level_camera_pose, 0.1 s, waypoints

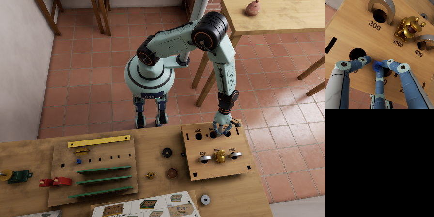R 389 954 316, 7 87 -49, -99 1 -13, 21, tips 0 -32 147, 10 6 146, -10 6 146. Base. Camera 1870, 6 90 43, 100 -7 0
R597739329507587451401501487021t500500500i500500500m500500500 B500500500

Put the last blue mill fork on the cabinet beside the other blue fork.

R595734332507587451401500486021t500499499
